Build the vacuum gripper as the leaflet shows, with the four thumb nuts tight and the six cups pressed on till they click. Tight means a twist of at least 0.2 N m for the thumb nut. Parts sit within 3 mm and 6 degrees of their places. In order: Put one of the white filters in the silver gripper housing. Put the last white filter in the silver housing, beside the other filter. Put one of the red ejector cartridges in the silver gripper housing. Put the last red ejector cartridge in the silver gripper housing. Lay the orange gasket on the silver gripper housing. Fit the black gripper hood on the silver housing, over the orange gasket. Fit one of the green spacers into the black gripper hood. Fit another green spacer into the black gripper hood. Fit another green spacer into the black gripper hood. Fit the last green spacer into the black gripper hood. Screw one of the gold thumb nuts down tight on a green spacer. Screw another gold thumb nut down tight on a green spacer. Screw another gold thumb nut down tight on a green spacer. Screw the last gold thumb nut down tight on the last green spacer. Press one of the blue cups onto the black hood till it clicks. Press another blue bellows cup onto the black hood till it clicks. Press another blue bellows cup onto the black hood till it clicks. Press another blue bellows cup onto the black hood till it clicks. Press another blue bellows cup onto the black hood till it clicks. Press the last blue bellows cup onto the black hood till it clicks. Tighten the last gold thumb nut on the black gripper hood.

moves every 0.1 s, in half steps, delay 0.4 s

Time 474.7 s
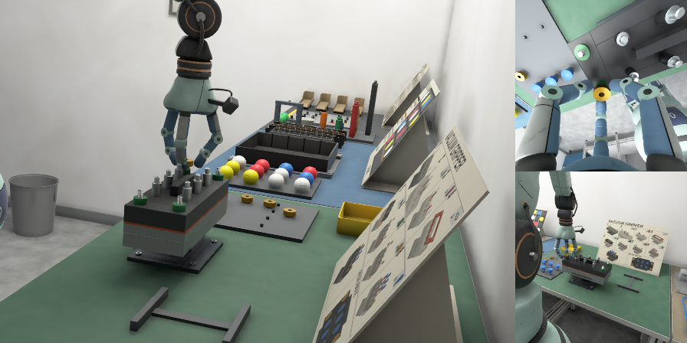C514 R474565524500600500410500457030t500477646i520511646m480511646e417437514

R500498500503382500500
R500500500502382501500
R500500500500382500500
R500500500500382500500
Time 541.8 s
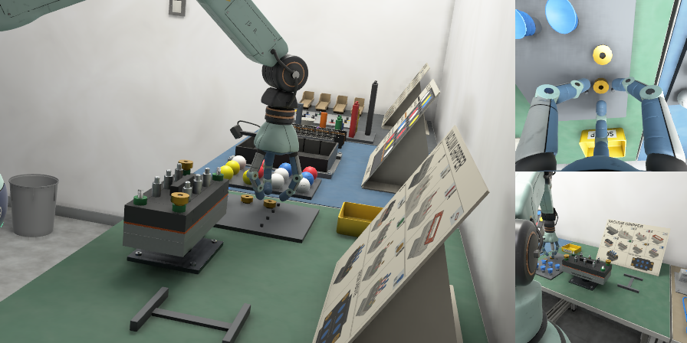C514 R514589569500600500575500566038t500473646i523514646m477514647e449476539

Rt500504501i495497500
R500502500t500504501i495497500m501499500
Rt500501499i497498498m503498498
Rt500506497i491494495m510495495
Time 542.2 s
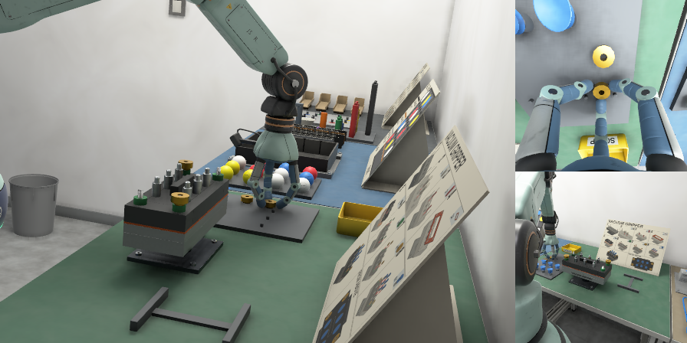C514 R515592568500600500575500566026t500478646i518511647m482510646e451479539

Rt500511494i485491491m516491491
Rt500512494i484491491m516491491
R500498500m515491492
R500486500
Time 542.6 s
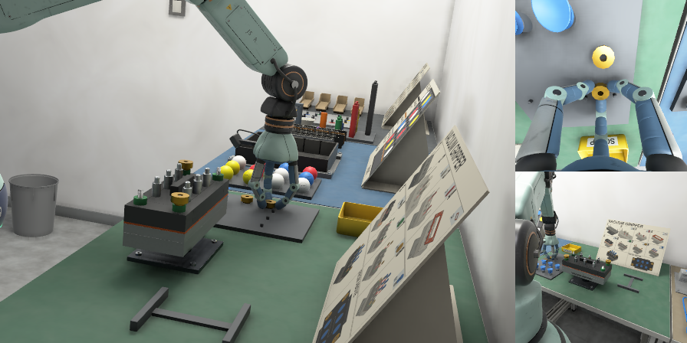C514 R515593568500600500575500566023t500480647i516510648m483509647e451479539

R498472499500498500500
R492458488500484500500
R486446474500466503500
R479438457502442501500
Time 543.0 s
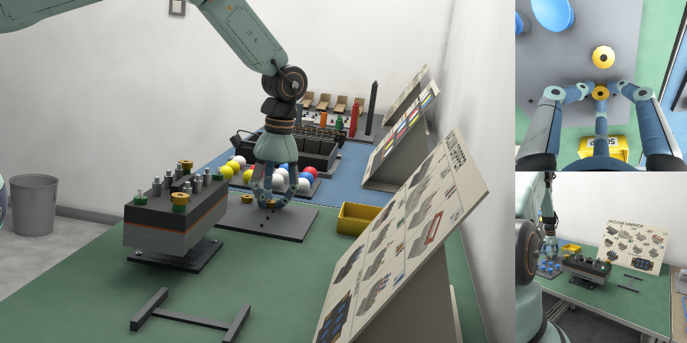C514 R515592568500600500575500566020t500481646i515509646m485509646e451479539

R471438445500422500500
R465440437500412500500
R462444434499408502500
R463448433499406502500
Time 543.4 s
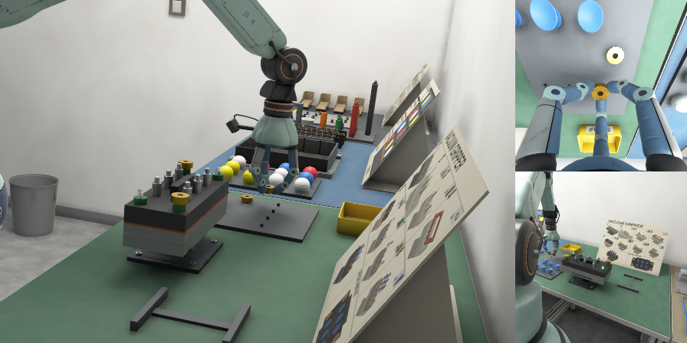C514 R513582564500600500561500579020t500481646i515509646m485509646e448472537

R463452433499406502500
R463454433499406502500
R463458433500406503500
R463462433500404503500
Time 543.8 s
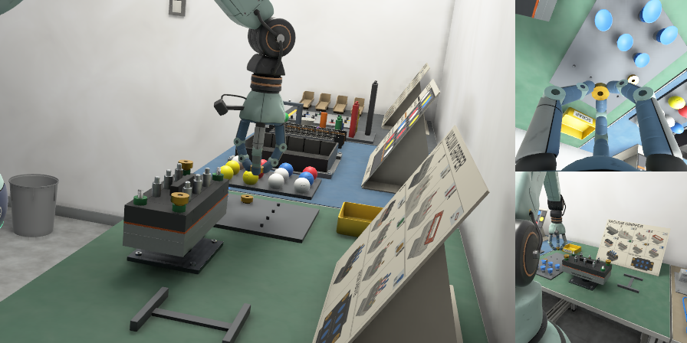C514 R506571552500600500508500600020t500481646i515509646m485509646e439457529

R465468434500406500500
R468478443500418500500m514490492
R473488452499432502500
R479502463499448502500
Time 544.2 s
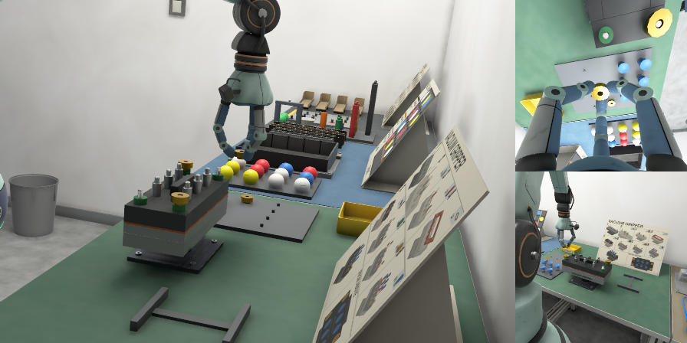C514 R497561537500600500440500580020t500481646i515509646m485509646e430447520

R486514474500464500500
R492522488500482500500
R497522497499494502500
R502514501
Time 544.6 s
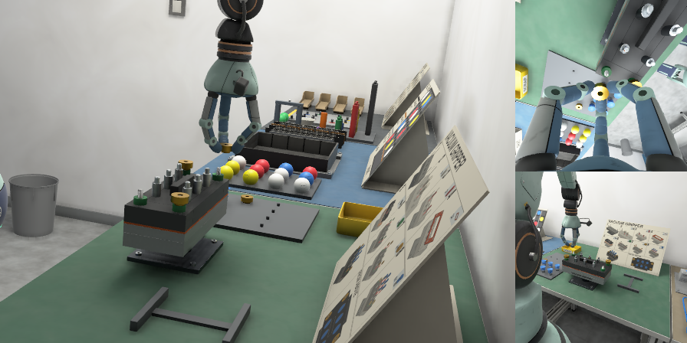C514 R490556525500600500405500530020t500481646i515509646m485508646e422440515

R503508500
hold
hold
Ri486490492
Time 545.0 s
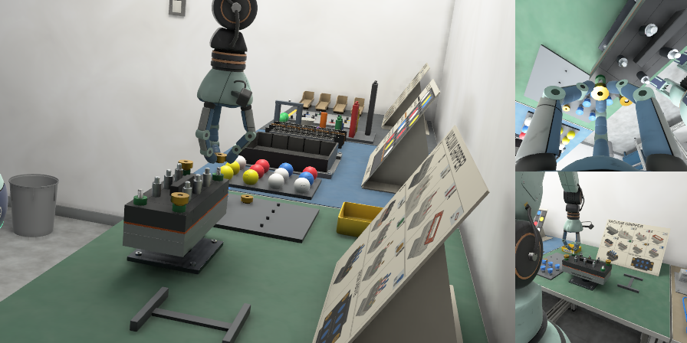C514 R488560521500600500401500513020t500481646i515509646m485508646e423441513

hold
hold
R498500499501500498500
R497502497
R497506497i485491492m513490493
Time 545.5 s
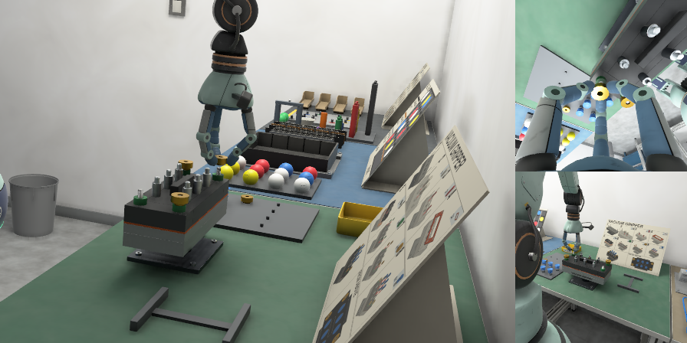C514 R488561521500600500401500513020t500481646i515509646m485508646e424441514

R498510499
R500512500
R500512500
R500510500
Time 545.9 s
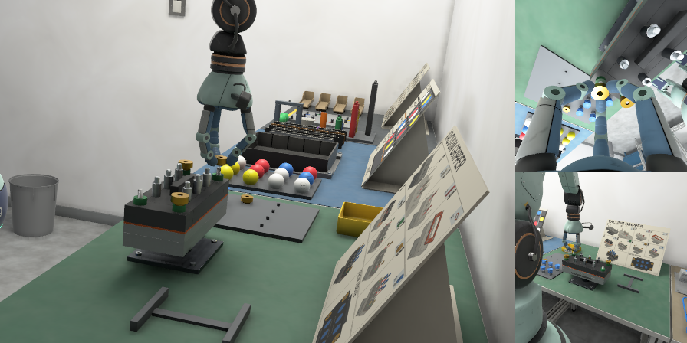C514 R488561521500600500401500513020t500480646i516508646m485508646e423441513

R500508500
hold
hold
R502502501500550500500t500514493i485490491m515490491
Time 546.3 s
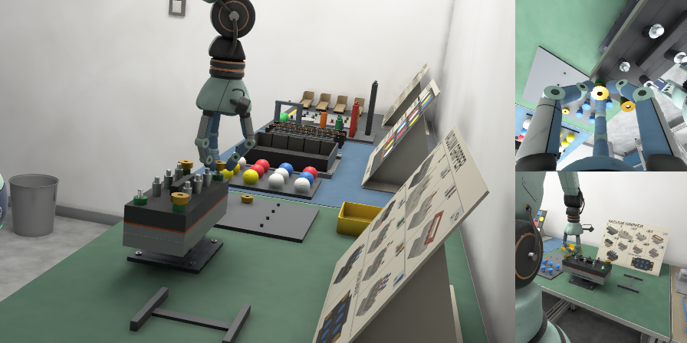C514 R488564521500600500401500513020t500480646i515508646m485508646e425442513

R502502501500600500500m516489490
R503502500500616500500t500515493i484490490
R501502498499620502500
R501502498499620502500
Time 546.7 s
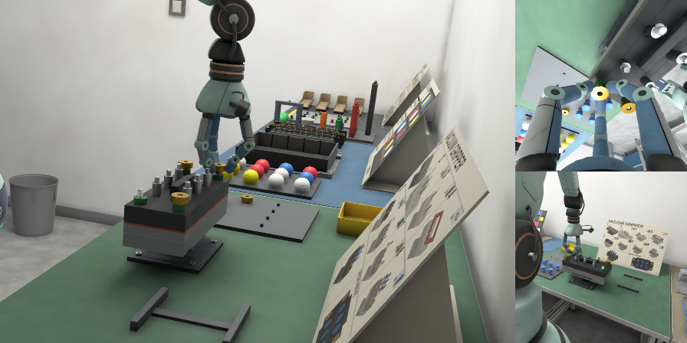C514 R488564521500600500401500513020t500480646i515508646m485508646e425442513

R501502498498618499500
R500502497498620499500
R498502499499620502500
R498502499500618503500
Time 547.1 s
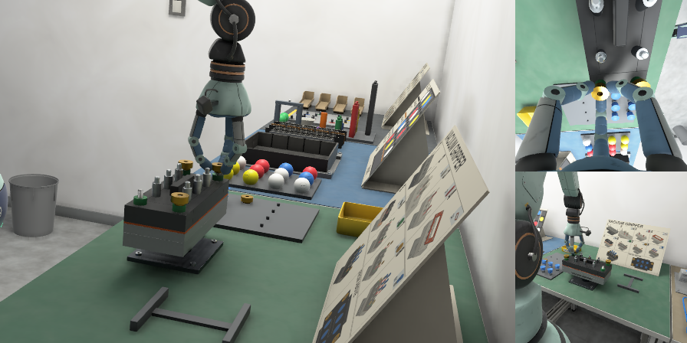C514 R488564521500600500442500581020t500481646i515508646m485508646e425442514

R498502499500620500500
R497502497500620500500
R497502497500620500500
R496502499499620502500
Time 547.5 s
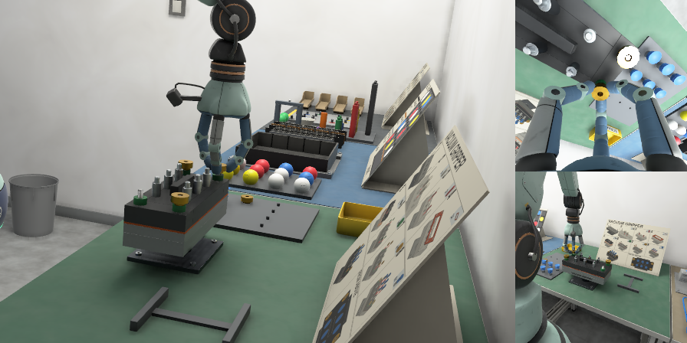C514 R488564521501600500515500599020t500481645i515509646m485509646e425442514

R497502500499620502500
R497502500500620500500
R497502500500618500500
R497502500500620500500
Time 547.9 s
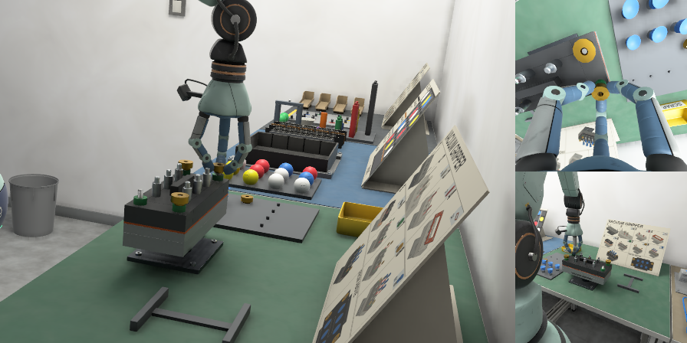C514 R489564521500600500592500540020t500481645i515509646m485509646e425442514

R496502502500620500500t500513494i484488491m515486490
R496502502500620500500
R499502502500618500500
R497502503500620500500
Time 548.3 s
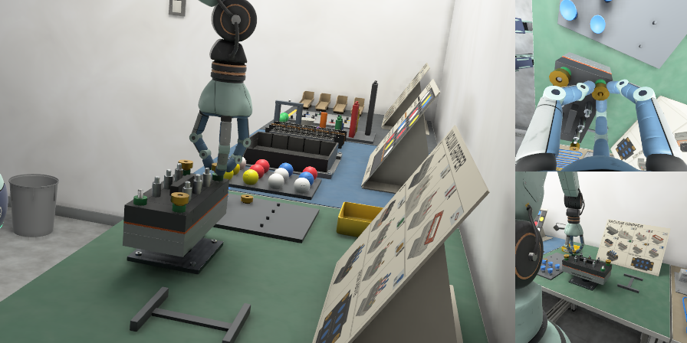C514 R489565521500600500588500453020t500481645i515509646m485509646e426443514

R497502503500620500500
R499502502500620500500
R500502503500620500500t500510495i487492493m511490493
R500502503500618500500t500504498i495497498m504497498
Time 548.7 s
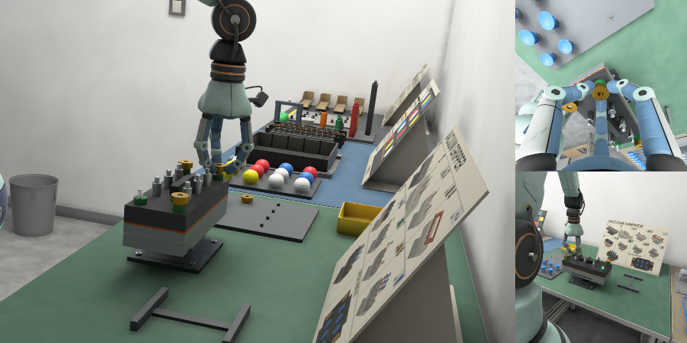C514 R488565520500600500518500402020t500481645i515509646m485509646e425443513

R500502503500610500500t500499500i501501500m499501500
R502502501500568500500t500497500i503502500m497502500
R502502501500524500500t500496500i503502500m496501500
hold
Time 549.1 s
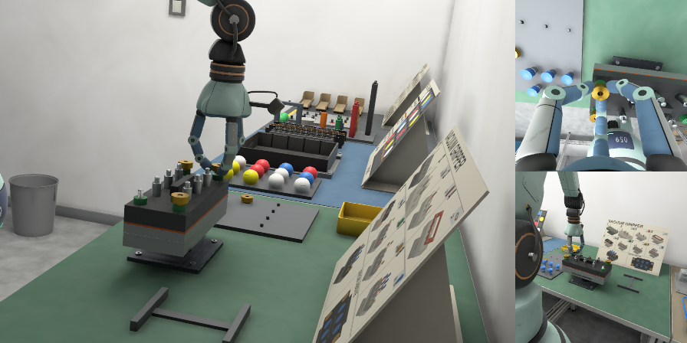C514 R488565520500600500433500425020t500481646i516508646m485509646e425442513

R500500500t500499500
R500500500500492500500i502502500m497502500
R500500500500452500500t500499500i502502500
R500500500500406500500t500499501
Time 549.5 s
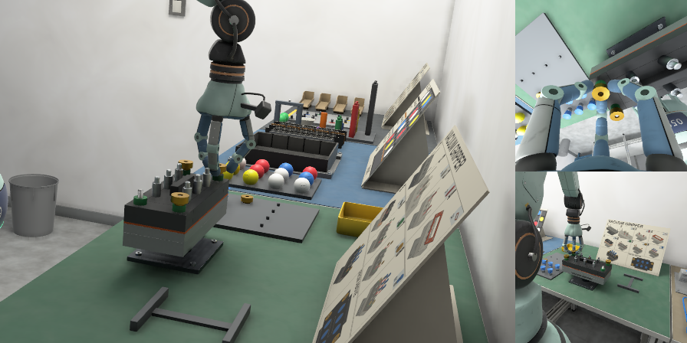C514 R488565521500600500405501468025t500479646i518510646m484511646e425443513

R500500500500386500500
R500500500502384501500
R500500500502382501500
R500500500500382500500
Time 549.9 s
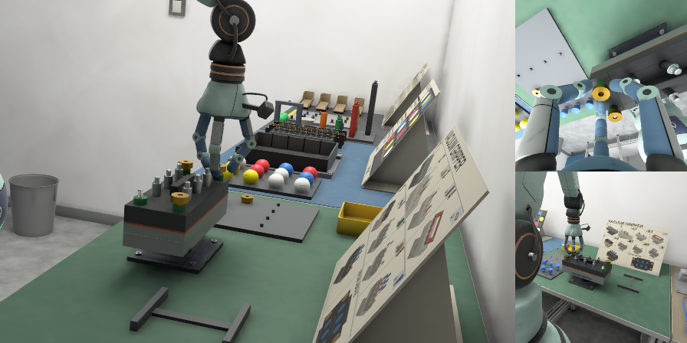C514 R488565521500600500411500454031t500476646i520512646m480512646e425443514

R500500500500380500500
R500500500502384501500
R500500500502384501500
R498500499503382500500
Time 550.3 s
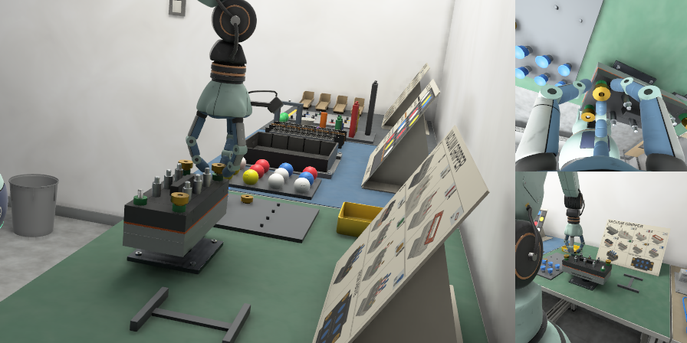C514 R488565521500600500479500402033t500476647i521513647m479513646e426443514

R500500500501382498500
R500500500500384500500
R500500500500382500500
R500500500500382500500
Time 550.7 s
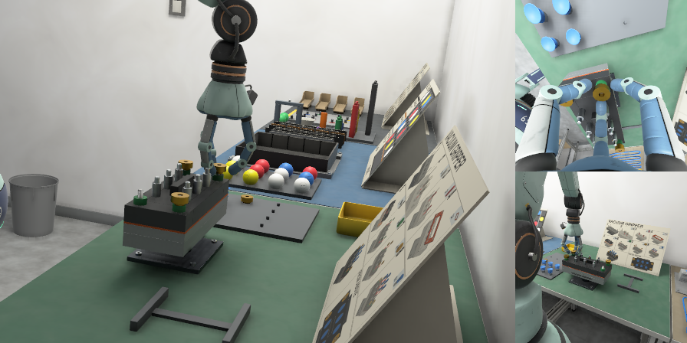C514 R488565521499600500563500423033t500476647i521513647m479513646e426443514

R500500500500384500500
R500500500502382501500
R500500500502382501500
R500500500500382500500
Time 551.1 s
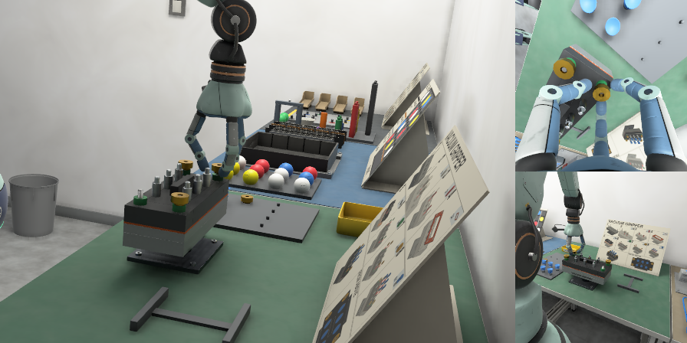C514 R488565521500600500600500502033t500476647i521513647m479513646e426443514

R500500500500382500500
R500500500500382500500
R500500500500382500500
R500500500500382500500
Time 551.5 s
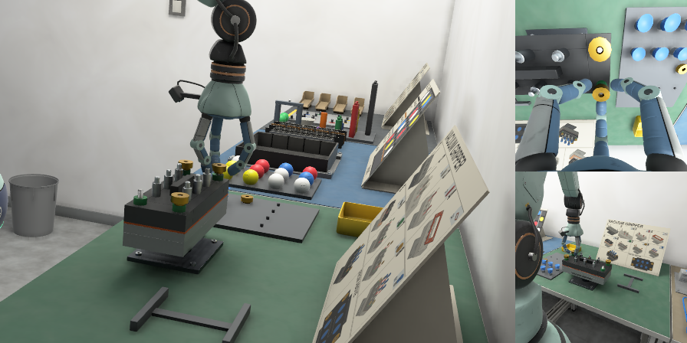C514 R488565521500600500561500579033t500476647i521513647m479513646e426443514

R500500500502382501500
R500500500502382501500t500505500i496497500m503498500
R500500500501384498500
R500500500501390498500t500505500i496497500m503498500
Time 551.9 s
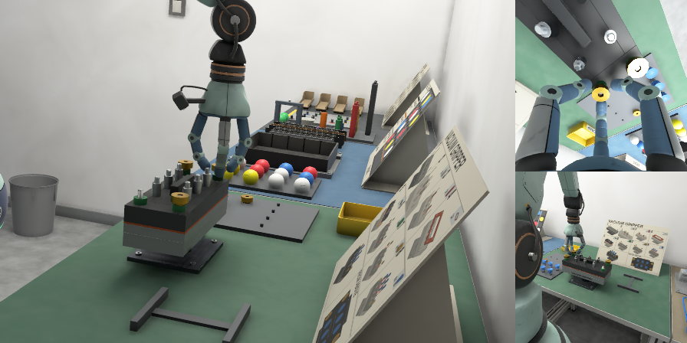C514 R488565521500600500476501597033t500476647i521513647m479513646e425443514

R500500500500432500500t500505500i496498500m503498500
R500500500500476500500t500501500i495498500m503498501
Ri499500500m503498501
Rt500503499i498499499m501499500
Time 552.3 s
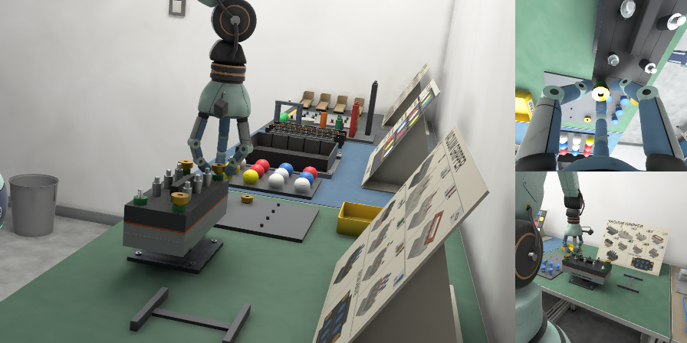C514 R488565521500600500414500551029t500478647i520511647m480512646e425443514

R499502502500510500500t500510496i491495495m508496495
R499502502500550500500t500515494i484491492m514492492
R499500502500594500500t500517492i481489489m517490490
R499500502500614500500t500517492i480490489m516489490
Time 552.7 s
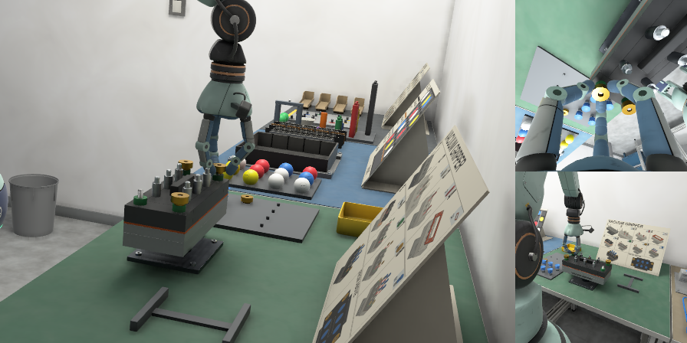C514 R488565521500600500401500512023t500480647i516510647m483510647e425442513

R499500502499620502500
R499500502499620502500
R500500500500618500500m517489490
R500500500500616500500
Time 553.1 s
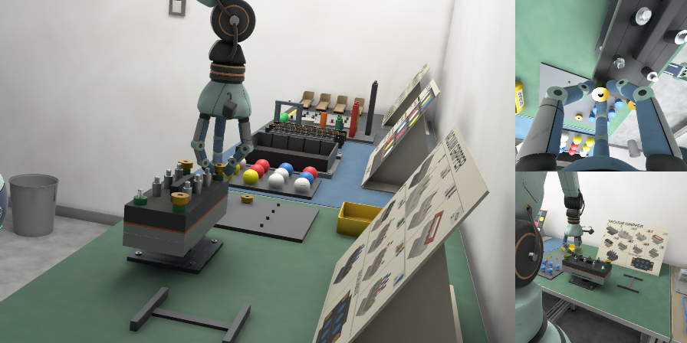C514 R488565521501600500407500537020t500482647i516508646m485510646e425442513

R500500500500618500500
R500500500500618500500
R500500500499620502500
R500500500499618502500
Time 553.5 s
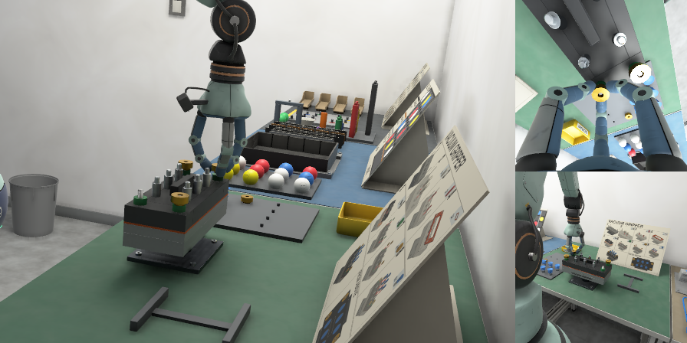C514 R488565521500600500483500598020t500482647i515508646m484510646e425443514

R500500500500616500500
R500500500498618499500i481491489m517487489
R498500499498618499500
R498500499500620500500
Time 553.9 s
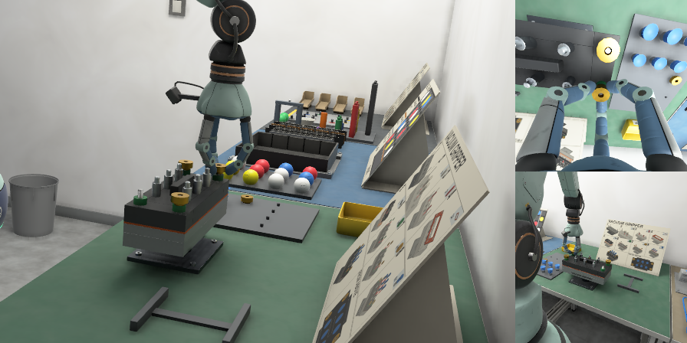C514 R488565521500600500566500575020t500483647i515508646m484510646e426443514

R498500499500620500500
R498500499500618500500
R498500499500618500500
R498500499499616502500
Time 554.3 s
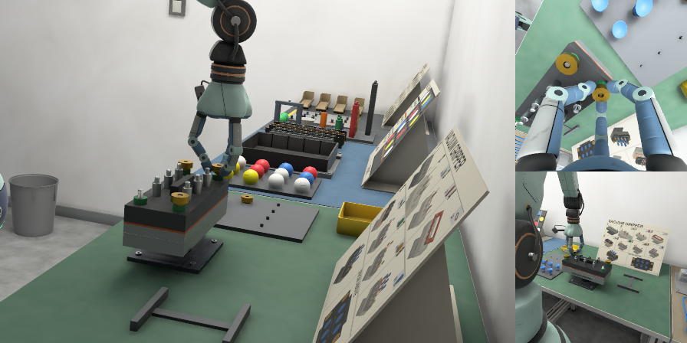C514 R488565521500600499600500496020t500483647i515509646m484510646e426443514

R498500499499618502500
R497500500500618500500
R496500499498618499500
R497500500499616502500
